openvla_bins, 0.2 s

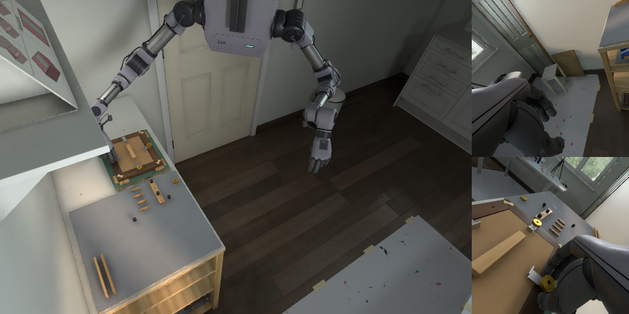R -597 0 1413, -6 70 72, 60 60 -53, 29, tips 15 24 124, 22 69 125, 5 69 125, -11 40 66, -27 37 59. L 328 37 1281, -9 68 73, 14 -72 68, 34, tips 15 -23 124, 23 -71 125, 5 -71 125, -11 -40 66, -27 -38 60. Base. Camera 1142, 8 -67 -73

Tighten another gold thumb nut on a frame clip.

129 128 128 129 129 127 54 128 132 128 128 125 128 128 125 128 128 128 128 128 128 128 128 128 128 128 128 128 90 128 128 128 128 128 128 128 128 128 128 128 128 128 128 128 128 128 128
